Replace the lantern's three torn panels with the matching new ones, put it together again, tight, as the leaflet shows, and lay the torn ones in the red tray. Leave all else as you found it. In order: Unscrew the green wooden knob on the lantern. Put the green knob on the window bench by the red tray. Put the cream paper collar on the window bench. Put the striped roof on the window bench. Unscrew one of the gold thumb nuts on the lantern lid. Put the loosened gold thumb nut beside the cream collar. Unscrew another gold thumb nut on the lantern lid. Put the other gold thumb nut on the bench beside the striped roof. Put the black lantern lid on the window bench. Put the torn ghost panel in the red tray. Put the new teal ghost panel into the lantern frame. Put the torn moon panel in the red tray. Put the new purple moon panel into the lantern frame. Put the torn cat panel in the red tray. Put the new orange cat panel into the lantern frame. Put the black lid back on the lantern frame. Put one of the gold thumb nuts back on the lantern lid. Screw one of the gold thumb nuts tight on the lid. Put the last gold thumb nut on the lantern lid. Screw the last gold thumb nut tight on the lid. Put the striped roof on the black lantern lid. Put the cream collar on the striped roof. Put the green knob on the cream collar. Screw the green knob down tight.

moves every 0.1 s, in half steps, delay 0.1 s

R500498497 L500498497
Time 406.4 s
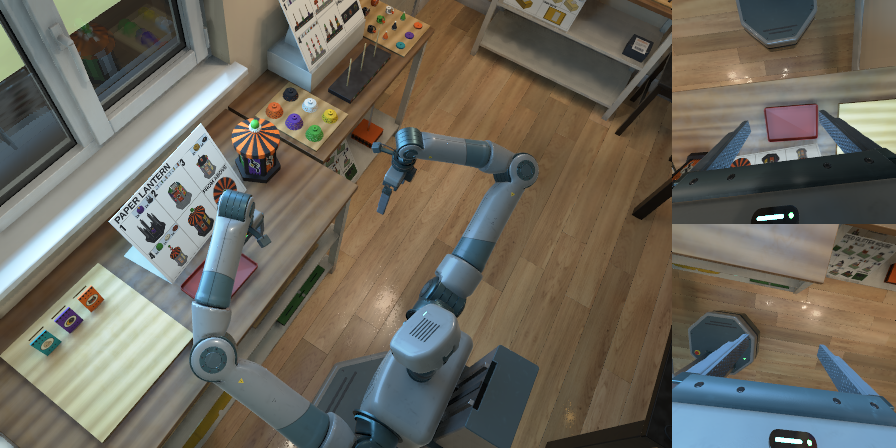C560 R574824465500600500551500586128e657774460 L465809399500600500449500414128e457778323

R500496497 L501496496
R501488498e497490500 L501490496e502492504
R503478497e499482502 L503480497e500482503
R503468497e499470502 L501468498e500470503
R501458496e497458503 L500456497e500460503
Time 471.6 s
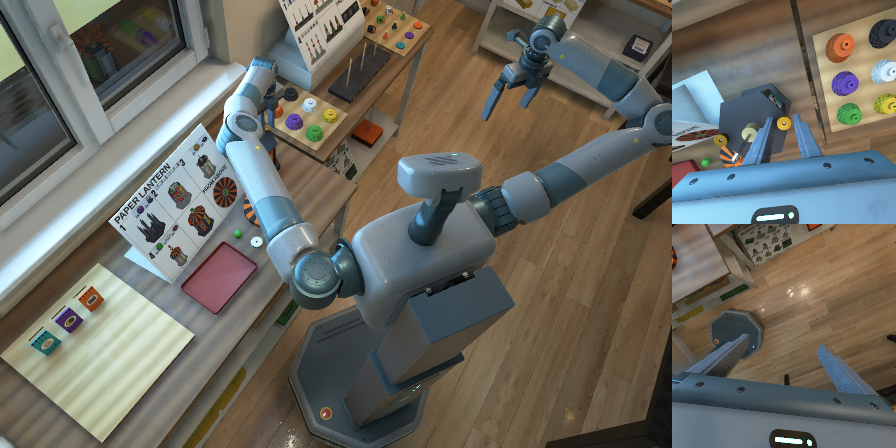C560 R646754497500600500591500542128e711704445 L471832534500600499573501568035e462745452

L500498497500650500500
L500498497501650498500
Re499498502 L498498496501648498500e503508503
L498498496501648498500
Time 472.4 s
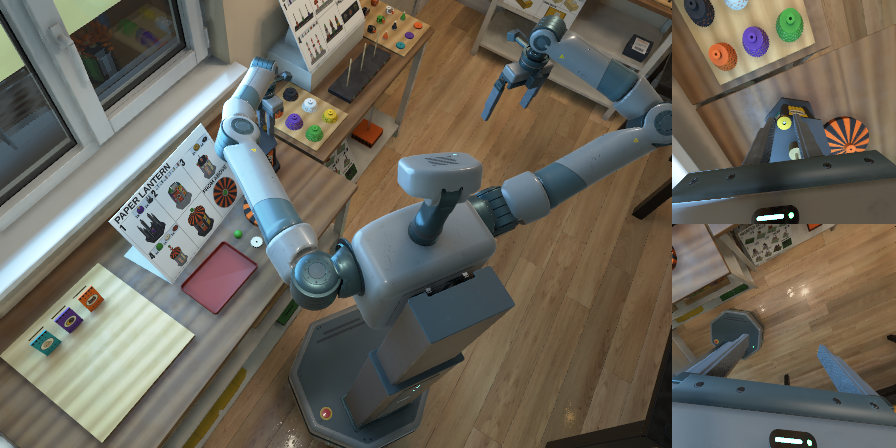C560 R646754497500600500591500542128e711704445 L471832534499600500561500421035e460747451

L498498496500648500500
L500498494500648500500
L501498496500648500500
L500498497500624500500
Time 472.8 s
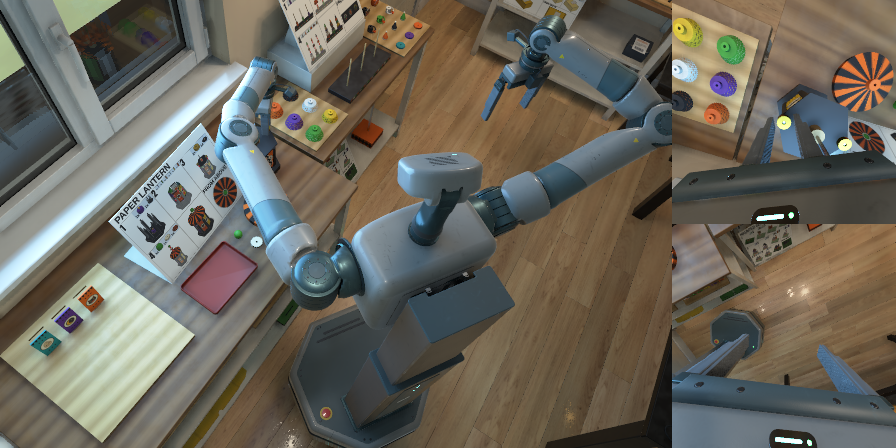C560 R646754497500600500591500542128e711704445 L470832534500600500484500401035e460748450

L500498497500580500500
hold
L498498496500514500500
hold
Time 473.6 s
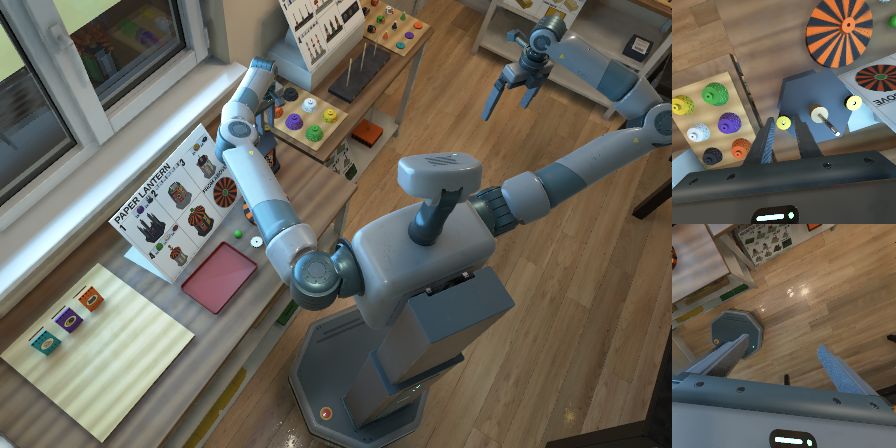C560 R646754497500600500591500542128e711704445 L470832534500600501434500425024e460749450

hold
L500498494500476500500
L500498494500436500500
L500498494500398500500
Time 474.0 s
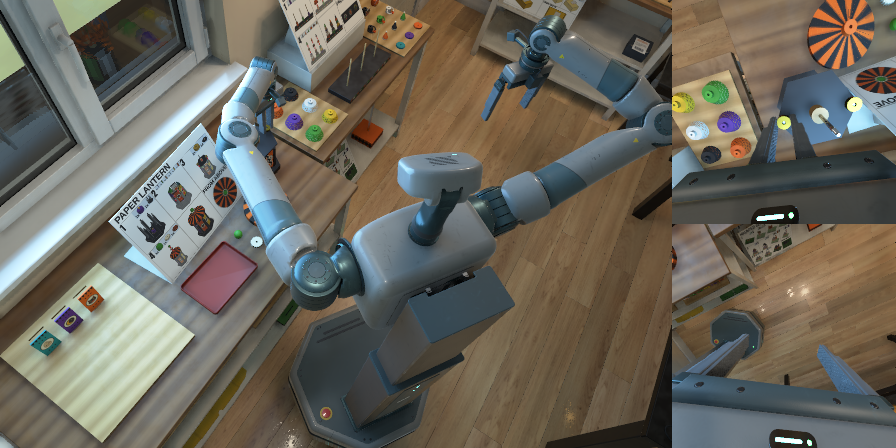C560 R646754497500600500591500542128e711704445 L470832534500600500438500421024e460749450

L498498496500374500500e510494506
L498498496500366500500
L500498497500362500500
L500498497500362500500
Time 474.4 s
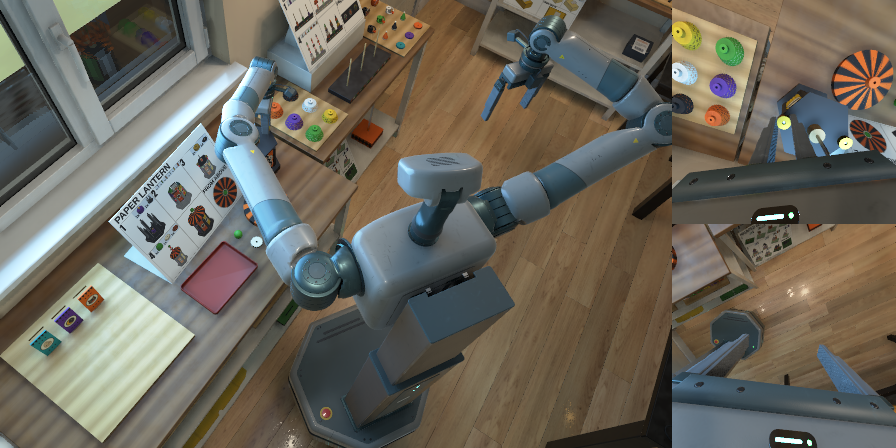C560 R646754497500600500591500542128e711704445 L470832534500600500501500400024e460748450

L500498497500360500500
L500498497500362500500
L500498497500362500500
L500498497500362500500
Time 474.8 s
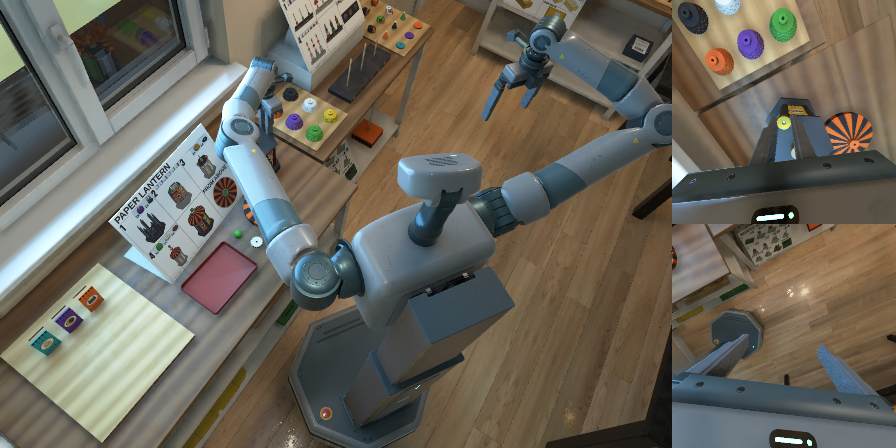C560 R646754497500600500591500542128e711704445 L471832534500600500570500429024e460747451

L498498499500360500500
L498498499500360500500
Re499498504 L498498499500360500500e515492507
L498498499500362500500
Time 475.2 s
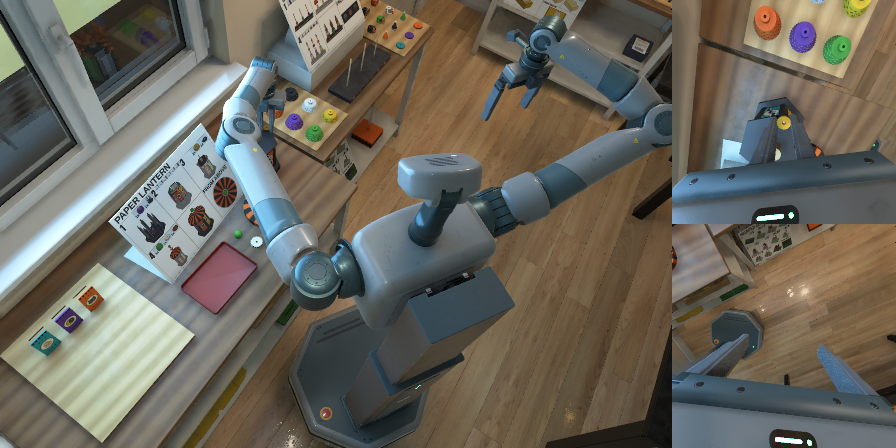C560 R646754497500600500591500542128e711704445 L471832534500600499600500499024e461746451

L498498499500362500500
L497500497500362500500
L497500497502360501500
L497500497502360501500
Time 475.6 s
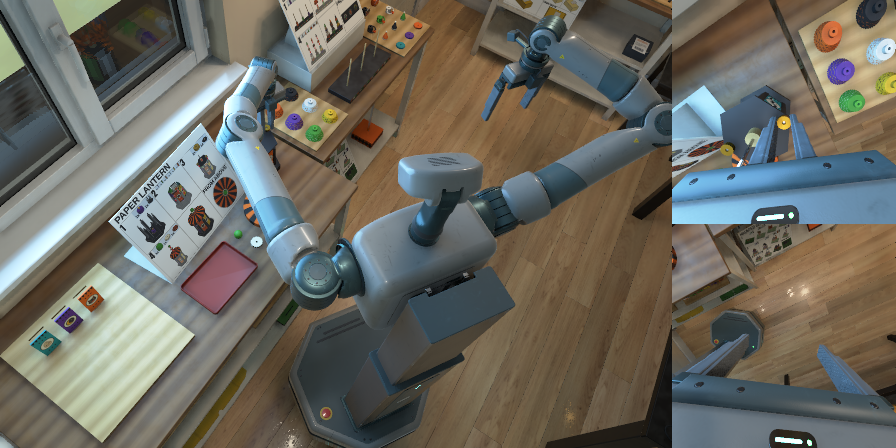C560 R646754497500600500591500542128e711704445 L471832534501600499573500569024e462744451

L497500497500360500500
L497500497500362500500
L497500497499362502500
L497500497499362502500
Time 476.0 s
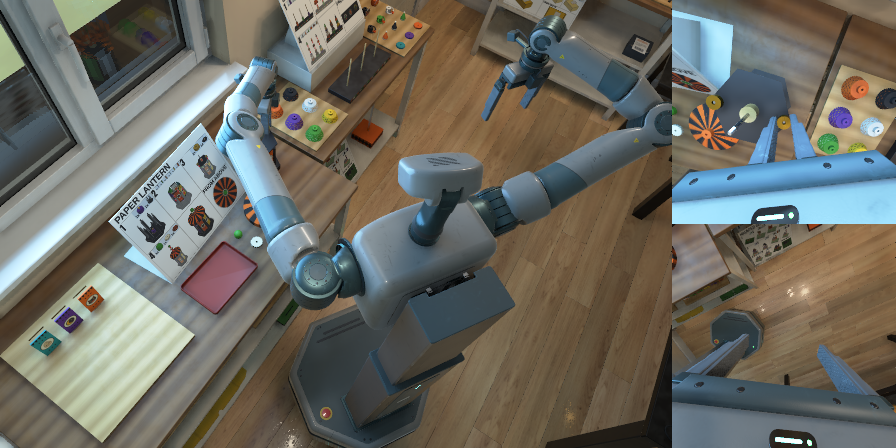C560 R646754497500600500591500542128e711704445 L471832534501600500504500600024e462743452

L497500497499362502500
L498500496500360500500
L498500496500360500500e515488507
L498500496500384500500
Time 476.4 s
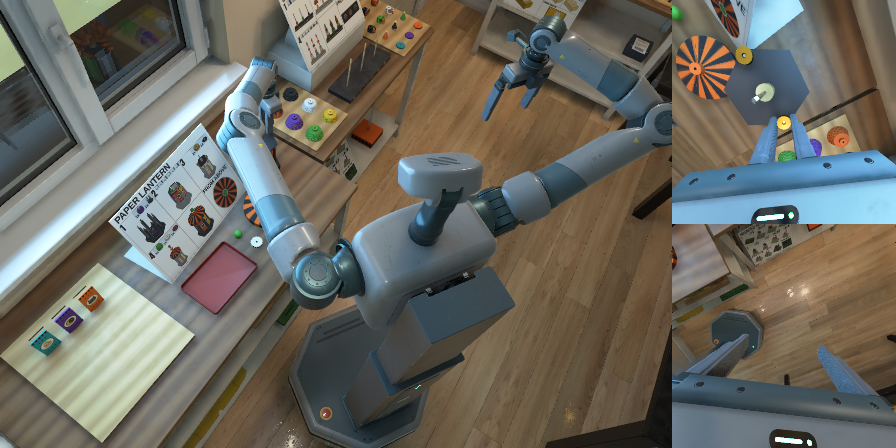C560 R646754497500600500591500542128e711704445 L471832534501600500433500574024e463741452

L498500496500426500500
hold
hold
hold
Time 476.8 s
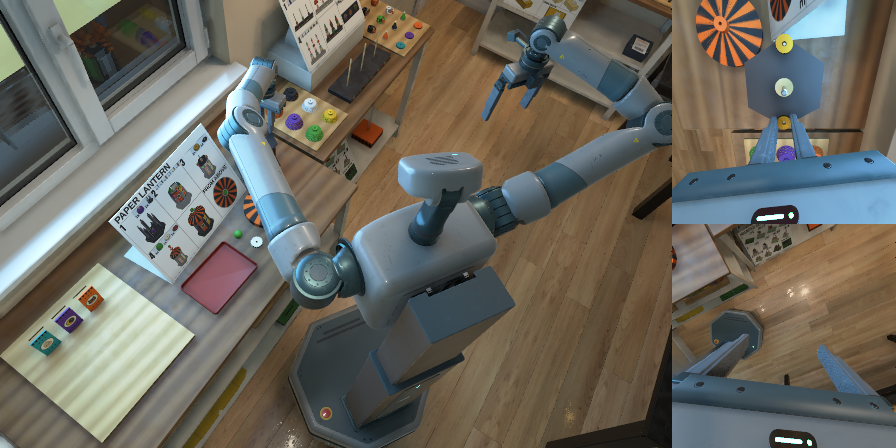C560 R646754497500600500591500542128e711704445 L471832534500600501409500541024e464739452

hold
L498500496500500500514
L498500496500500500511
hold
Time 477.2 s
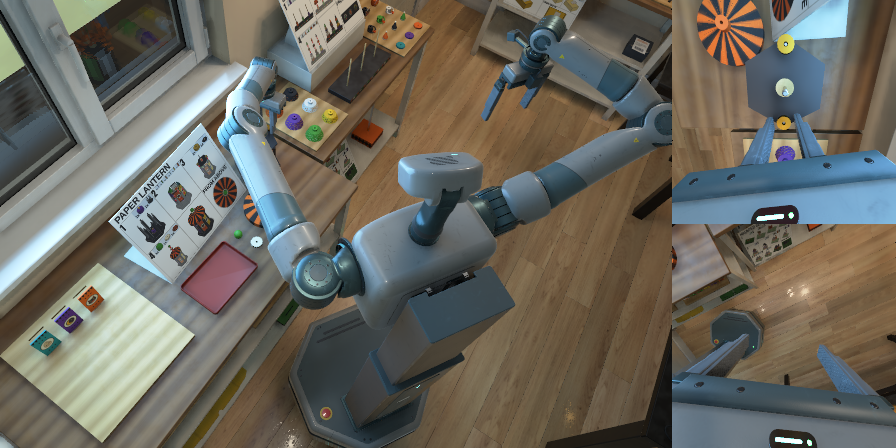C560 R646754497500600500591500542128e711704445 L470832534500600500408500540038e464739452

hold
L501496496500508500500
L501496496500544500500
L501496496500586500500
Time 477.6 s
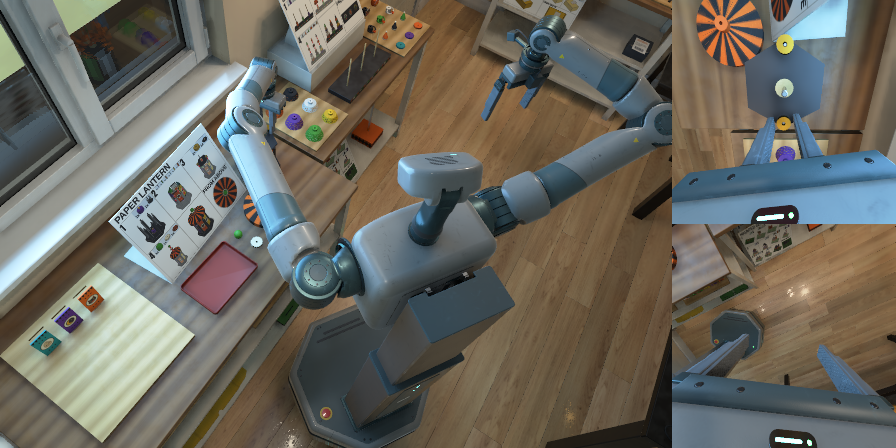C560 R646754497500600500591500542128e711704445 L470832534500600500409500542035e464739452

L498498496500618500500
L498498496500632500500
L498498496500636500500
L498498496500638500500
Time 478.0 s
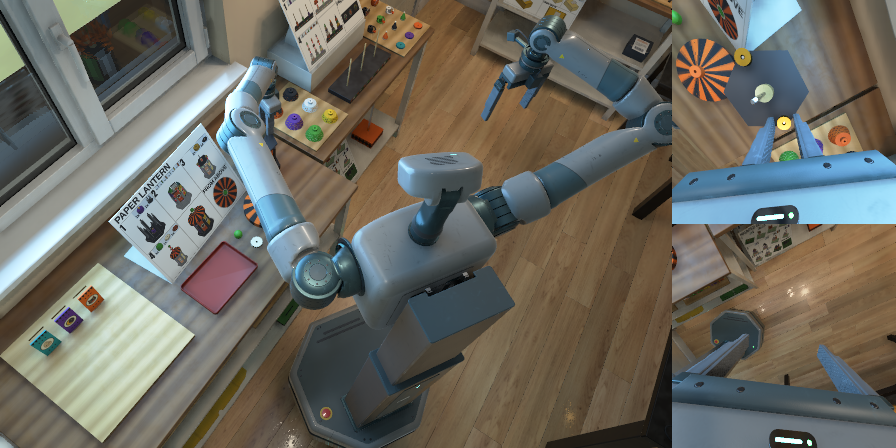C560 R646754497500600500591500542128e711704445 L471832534501600500451500587035e463741452

L498498496500638500500
L500498497500638500500
L500498497500638500500
L500498497501638498500
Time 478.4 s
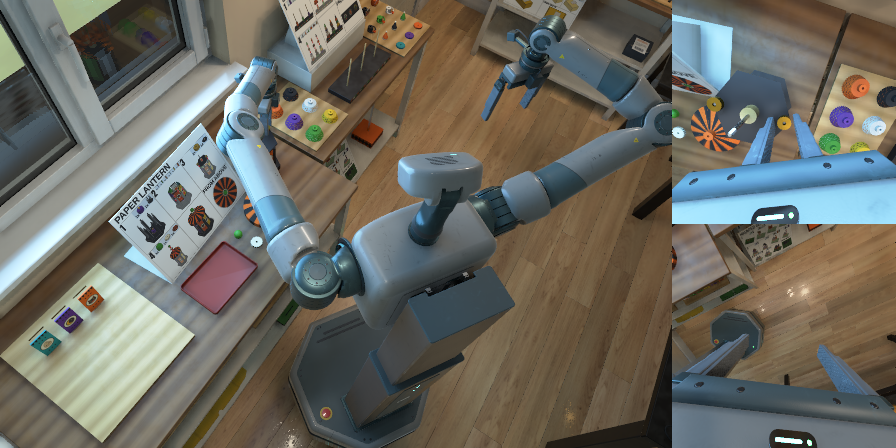C560 R646754497500600500591500542128e711704445 L471832534500600499525501597035e462743452

L498498499501638498500
L498498499501638498500
L498498499500638500500
L500498497500638500500
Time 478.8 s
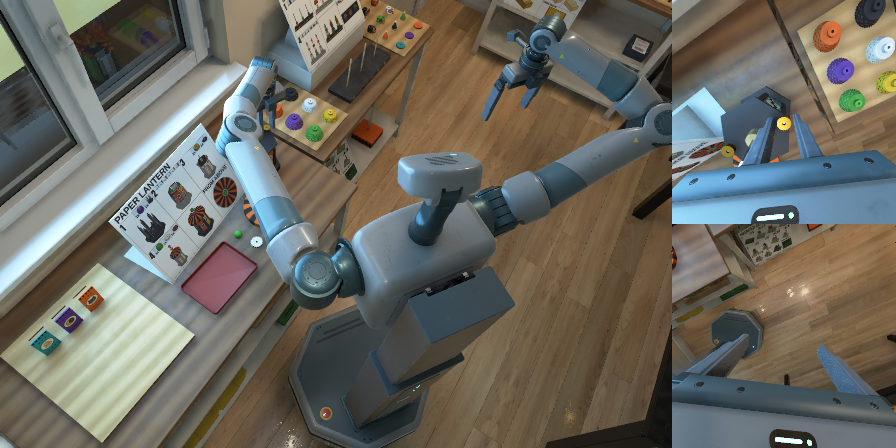C560 R646754497500600500591500542128e711704445 L471832534500600499585500552035e462745451

L500498497500638500500
L498498496500640500500
L498498496501640498500
L500498494501640498500
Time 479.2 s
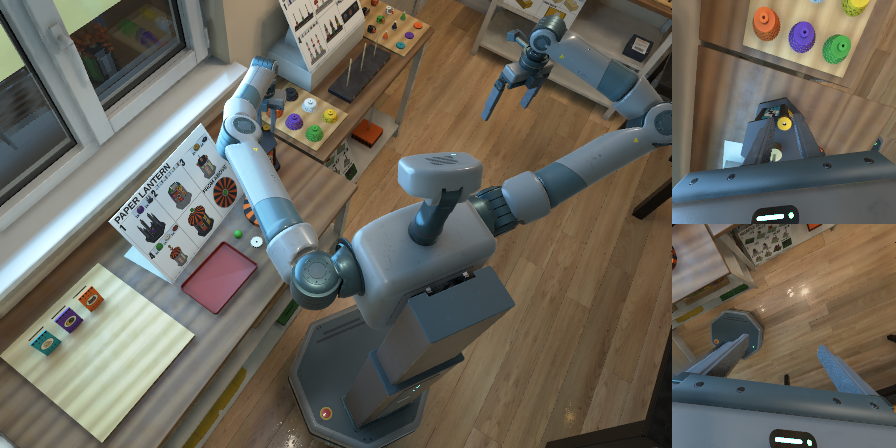C560 R646754497500600500591500542128e711704445 L471832534499600499597500477035e461746451

L501498496501638498500e502506501
L500498497500638500500
L500496497500638500500
L500496497500638500500
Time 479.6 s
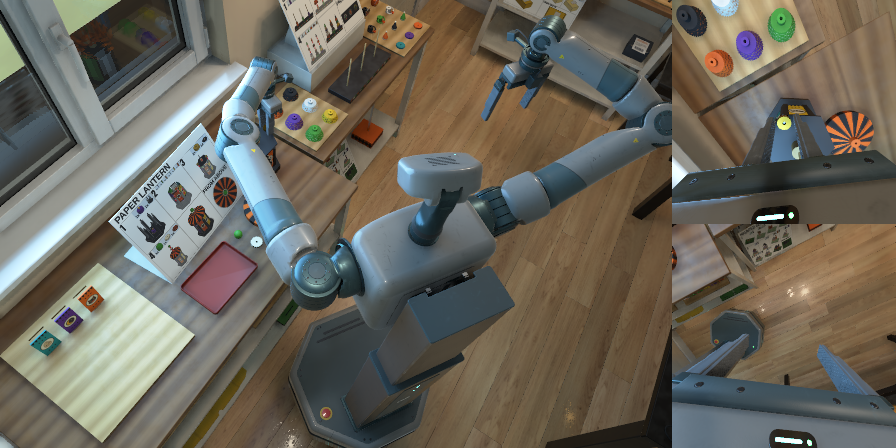C560 R646754497500600500591500542128e711704445 L471832534500600500554500416035e460747451

L498498496500638500500
L498498496500638500500
L498498496500638500500
L500498497500632500500
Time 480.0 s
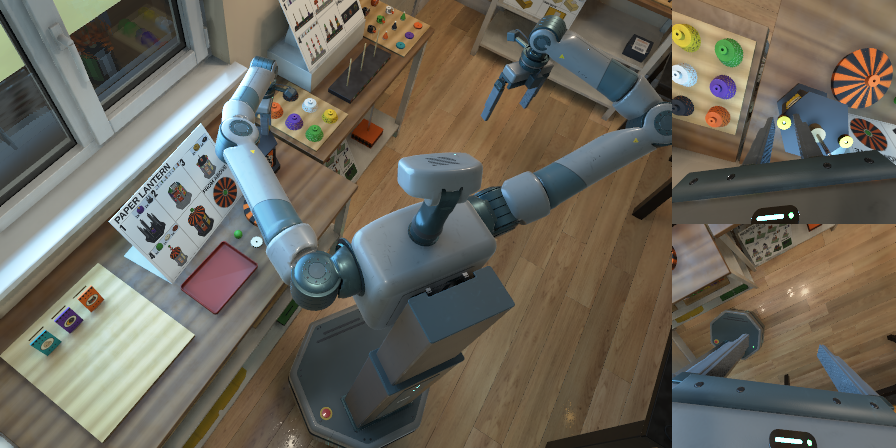C560 R646754497500600500591500542128e711704445 L470831534500600500480500402035e460748451

L501500496500596500500
L501498496500554500500
L500498497500522500500
hold
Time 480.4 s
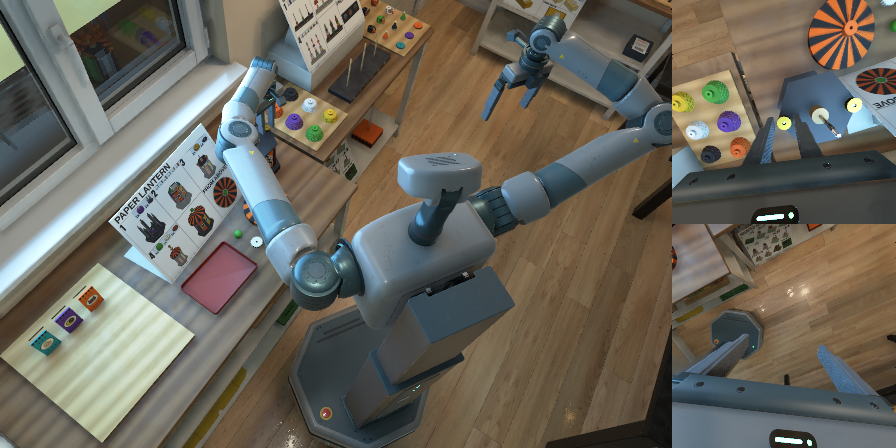C560 R646754497500600500591500542128e711704445 L471832534500600500435500424035e460749450

hold
L498498496500500500465
hold
hold
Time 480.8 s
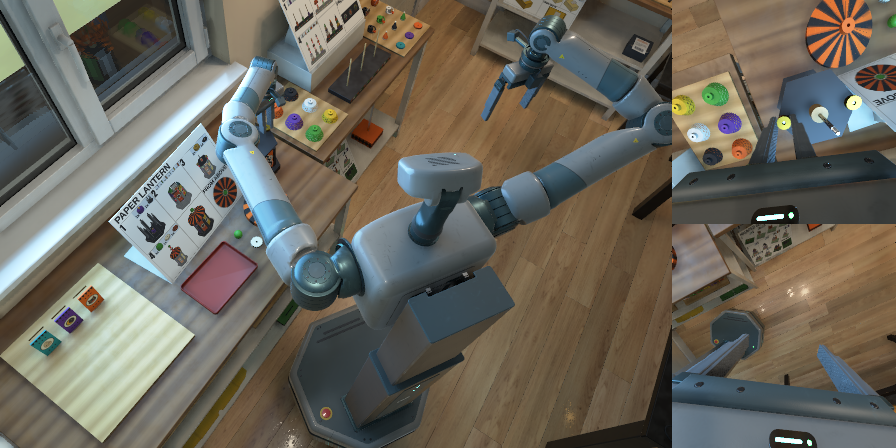C560 R646754497500600500591500542128e711704445 L470832534500600500434500425024e460749451

hold
L500498497500492500500
L500498497500456500500
L498498496500416500500
L498498496500384500500
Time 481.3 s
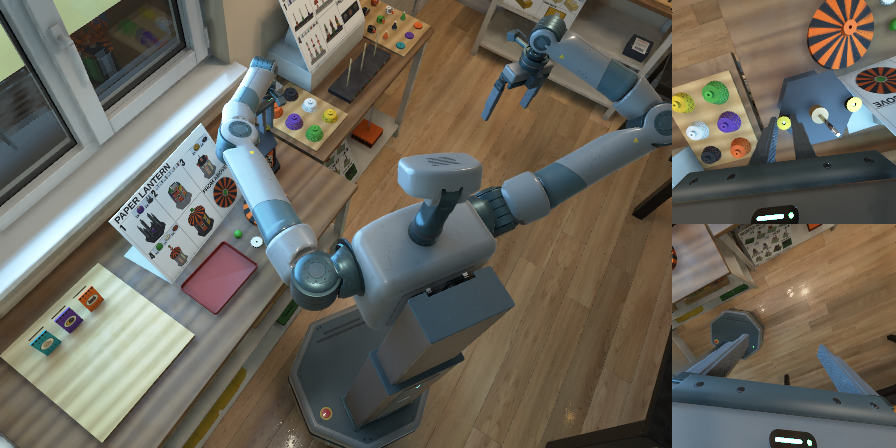C560 R646754497500600500591500542128e711704445 L470832534500600500438500421023e460749450

L498498496500368500500e509492505
L500498497500364500500
L500498497500362500500
L500498497500362500500
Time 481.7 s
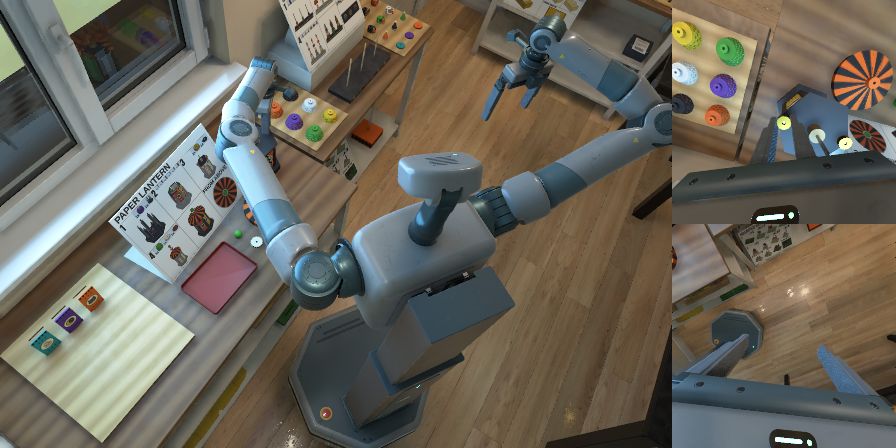C560 R646754497500600500591500542128e711704445 L470832534500600500501500400023e460748451

L500498497500362500500
L498498499500362500500
L498498499500360500500
L498498499500360500500
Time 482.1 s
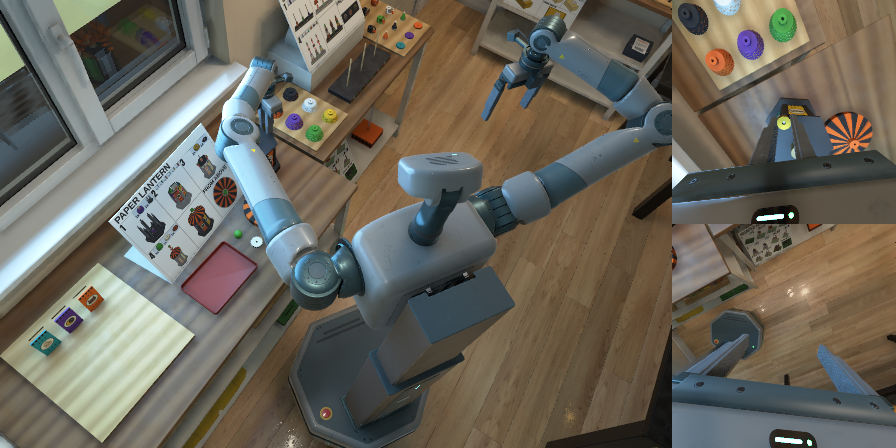C560 R646754497500600500591500542128e711704446 L471832534500600500570500429023e460747451

L498498499500360500500
L498498499500362500500
Re497500503 L498498499500362500500e513492506
L498498499502362501500
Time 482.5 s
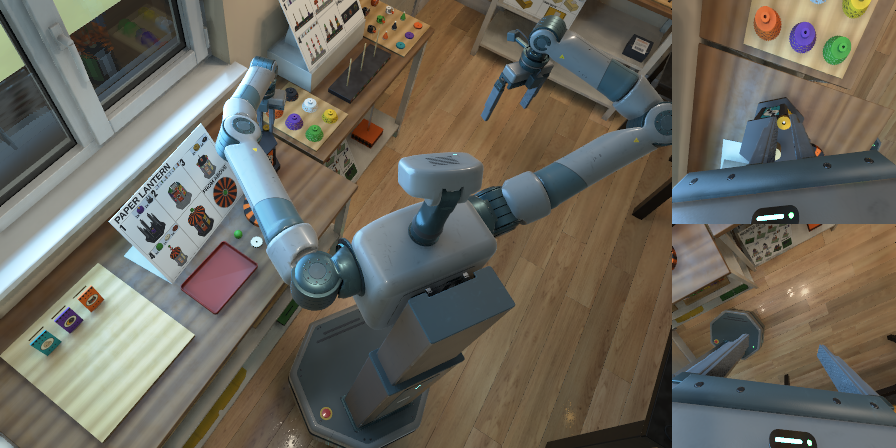C560 R646754497500600500591500542128e711704446 L471831534500600499600500499023e461746451

L498498499502360501500
L497498497502360501500
L497498497500360500500
L498498496500362500500
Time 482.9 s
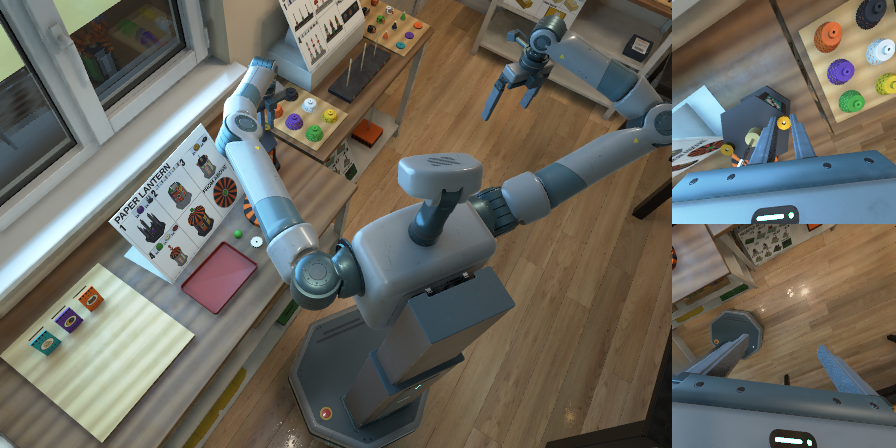C560 R646754497500600500591500542128e711704446 L471831534501600499573500569023e462744451

L498498496500362500500
L498498496499362502500
L498498496499362502500
L498498496499362502500
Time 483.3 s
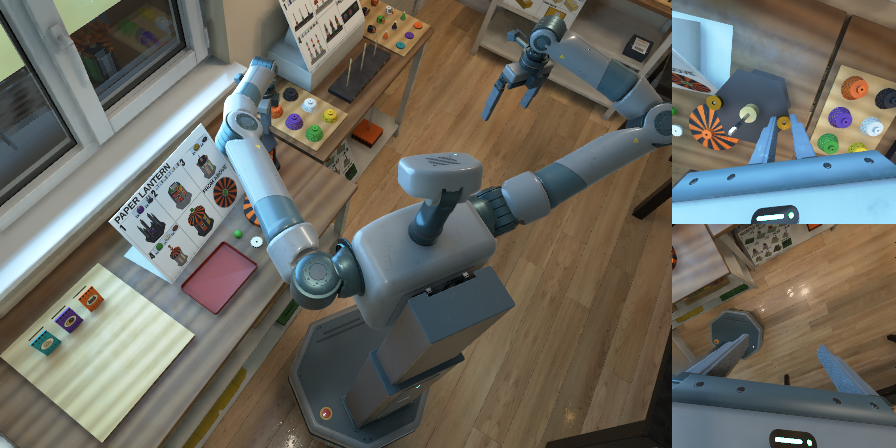C560 R646754497500600500591500542128e711704446 L471831534501600500504500600023e462742451

L498498496500360500500
L498498496500360500500
L498498496500368500500e516490509
L498498496500404500500
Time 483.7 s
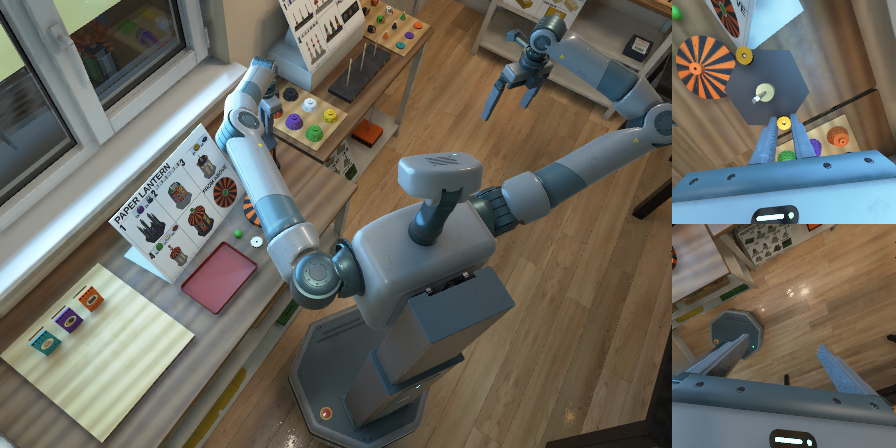C560 R646754497500600500591500542128e711704446 L471831534501600501433500574023e462741452

L498500496500446500500
hold
hold
hold
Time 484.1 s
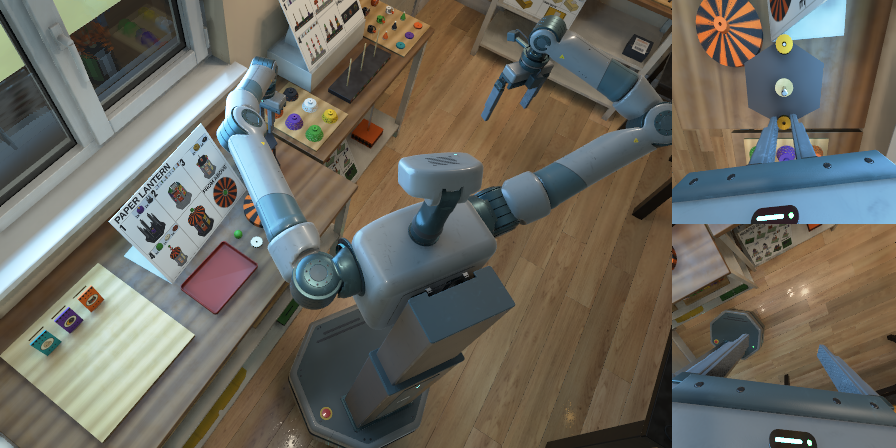C560 R646754497500600500591500542128e711704446 L471831534500600501409500541023e464739452

hold
L498500496500500500515
L498500496500500500511
hold
